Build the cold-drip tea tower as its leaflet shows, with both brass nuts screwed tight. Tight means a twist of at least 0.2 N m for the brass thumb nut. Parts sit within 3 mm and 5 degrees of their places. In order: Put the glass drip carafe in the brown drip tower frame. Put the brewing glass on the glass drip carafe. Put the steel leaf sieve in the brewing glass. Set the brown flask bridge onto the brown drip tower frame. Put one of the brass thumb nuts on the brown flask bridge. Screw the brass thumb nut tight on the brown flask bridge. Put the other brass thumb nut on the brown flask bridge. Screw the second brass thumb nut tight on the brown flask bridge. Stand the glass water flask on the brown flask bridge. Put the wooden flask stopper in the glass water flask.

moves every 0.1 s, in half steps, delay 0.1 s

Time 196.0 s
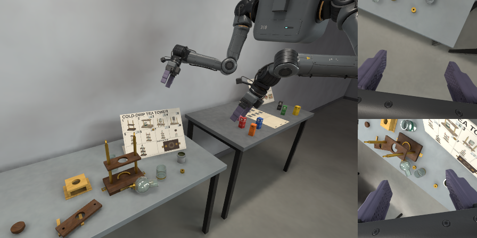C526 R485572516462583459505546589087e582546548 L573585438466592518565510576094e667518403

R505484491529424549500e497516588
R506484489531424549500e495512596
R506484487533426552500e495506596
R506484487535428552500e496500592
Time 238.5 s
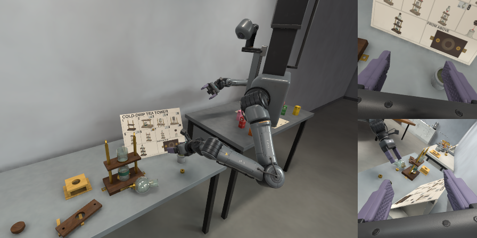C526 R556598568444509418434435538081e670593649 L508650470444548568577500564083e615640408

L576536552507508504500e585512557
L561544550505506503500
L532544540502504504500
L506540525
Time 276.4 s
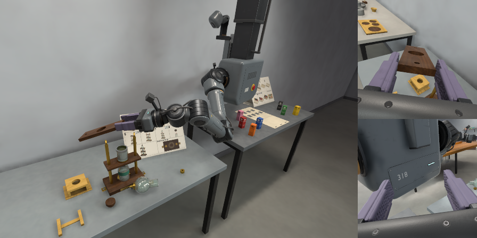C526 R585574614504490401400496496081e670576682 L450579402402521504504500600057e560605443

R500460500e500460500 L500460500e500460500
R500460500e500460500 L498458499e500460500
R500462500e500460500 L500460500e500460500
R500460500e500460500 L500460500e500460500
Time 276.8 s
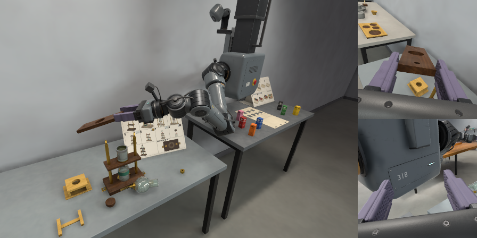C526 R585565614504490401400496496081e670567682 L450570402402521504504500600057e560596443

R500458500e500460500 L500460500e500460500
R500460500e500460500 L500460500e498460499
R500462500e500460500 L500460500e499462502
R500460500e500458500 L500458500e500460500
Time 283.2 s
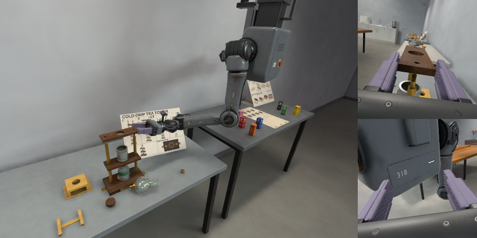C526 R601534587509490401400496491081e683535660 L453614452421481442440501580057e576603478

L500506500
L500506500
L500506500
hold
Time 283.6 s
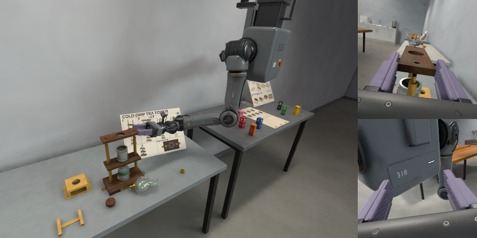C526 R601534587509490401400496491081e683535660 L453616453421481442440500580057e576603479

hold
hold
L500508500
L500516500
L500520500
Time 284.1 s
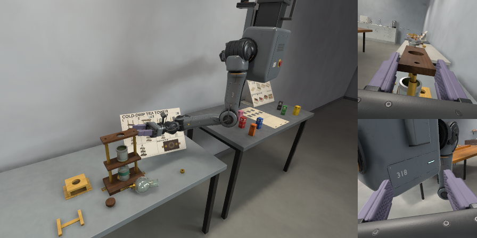C526 R601534587509490401400496491081e683535660 L453618453421481442440500580057e575603480

L500520500
L500516500
L498512499
hold
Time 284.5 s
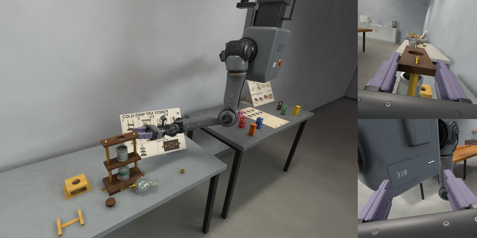C526 R601534587509490401400496491081e683535660 L453622453421481442440501580057e574603481

hold
L500502500500502500515
hold
hold
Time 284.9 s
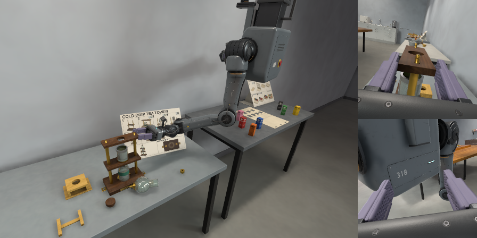C526 R601534587509490401400496491081e683535660 L453622453421480442441500581057e574603481

hold
hold
hold
hold
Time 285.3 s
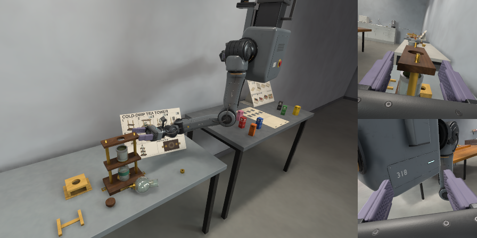C526 R601534587509490401400496491081e683535660 L453622453421481442441500581072e574603481

hold
L521492514503500499500
L537492526511502498487
L530526517536506494500
L513558500563512491482
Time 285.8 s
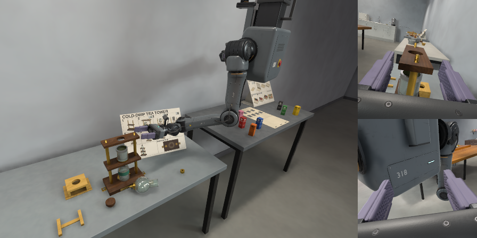C526 R601534587509490401400496491081e683535660 L458622456420487442442495581072e582603481

L514562486576516496500
L526558482580518502481
L538554482582518502500e577478458
L547548483584516503500e577472453
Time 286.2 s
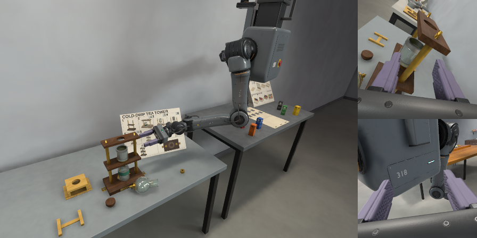C526 R601534587509490401400496491081e683535660 L462636453413519455451450572052e596600474

L551544482585514501500e570468449
L556542482584510497500
L559540485585506488500
L560540488585500482500
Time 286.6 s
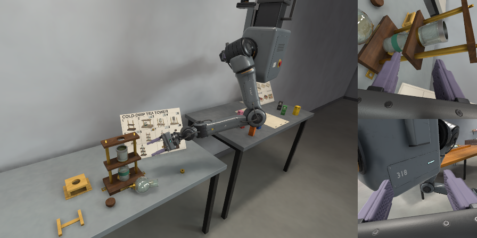C526 R601534587509490401400496491081e683535660 L474645450411541482455416530052e610592463

L563540491580494474500
L565542496574488465500
L568542506567482456500
L567542514557476448500e494492476
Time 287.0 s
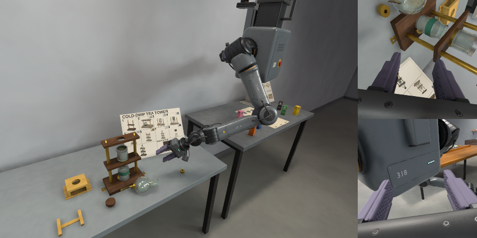C526 R601534587509490401400496491081e683535660 L488655448423563507437426476052e613587454

L566540522543468441500
L565538532527466437500
L563534538512466436500
L562534541502464435500
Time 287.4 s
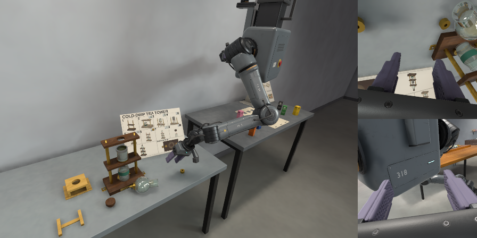C526 R601534587509490401400496491081e683535660 L502662453450585514424464446052e611587453

L558540545493464436500
L551546540490466441500e416548548
L533550527491478461500e439534539
L514548516494490481500
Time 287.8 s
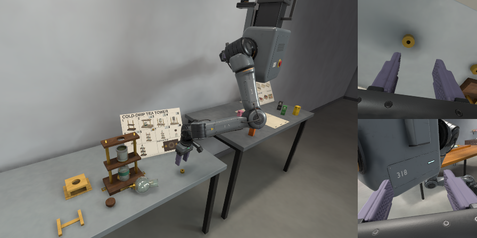C526 R601534587509490401400496491081e683535660 L516672462494600502435498424052e595596459

L508530503
L502510501
hold
hold
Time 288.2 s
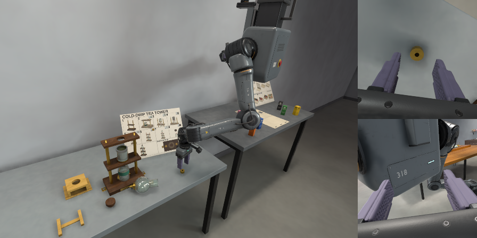C526 R601534587509490401400496491081e683535660 L517677463500600500437500423052e594596459

L499524502
L499548502
L500552500500502500500
L497544501500502500460
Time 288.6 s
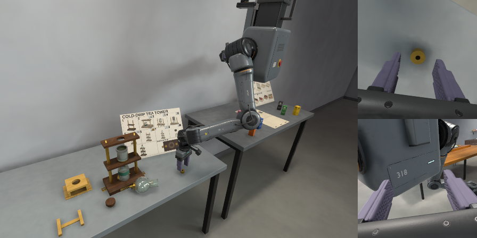C526 R601534587509490401400496491081e683535660 L517684463500600500436500423052e593595455

L498528499500500500460
L500512500502500501460
L502504501
hold
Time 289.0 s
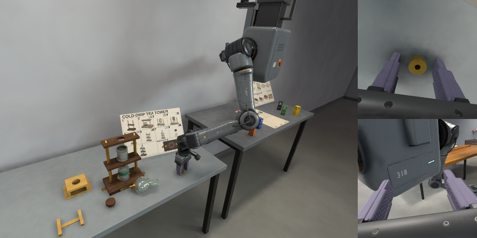C526 R601534587509490401400496491081e683535660 L517690463500600501436501423047e592595454

L500500500500500500460
hold
hold
hold
L500474500
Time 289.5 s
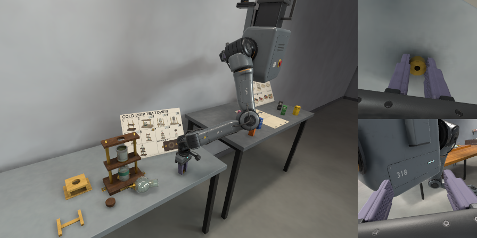C526 R601534587509490401400496491081e683535660 L517690463500600501436501423026e592595454

L496448499498498499500
L477432492497480501500
L454428485496458505500
L430442477493434508500
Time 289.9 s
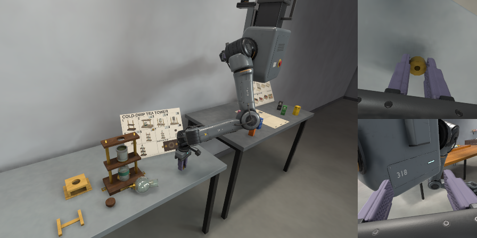C526 R601534587509490401400496491081e683535660 L515680462499600500441499419026e593596458

L412460468490414509500
L405462461491406512500
L409458456492406516500
L419452447491408518500
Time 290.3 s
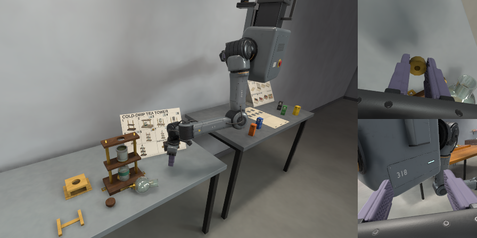C526 R601534587509490401400496491081e683535660 L497669456495600492497492400026e582601470

L428444440493410519500
L434438436492414521500
L441434434492416521500
L447432430492420521500
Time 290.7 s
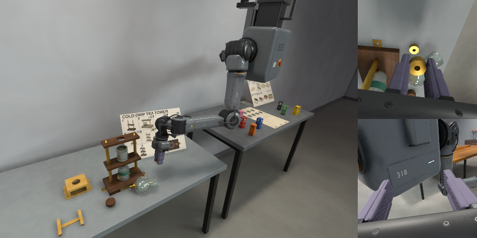C526 R601534587509490401400496491081e683535660 L481657443490598481562492422026e573601469

L452430427494422523500
L456430429493424525500
L457430431495426526500
L450430437501422528500
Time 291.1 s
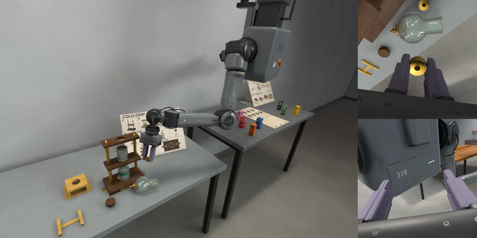C526 R601534587509490401400496491081e683535660 L469640425488594469598506479026e562598459

L445430446504416531500
L442434462508414531500
L438442477512412530500
L436452496518412528500
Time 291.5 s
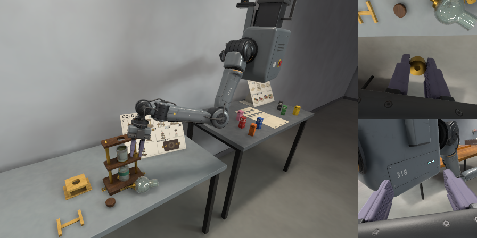C526 R601534587509490401400496491081e683535660 L459627415488593465590525535026e552593455

L435458508522414523500
L434464523525414518500
L432470535526414516500
L432474541528416512500
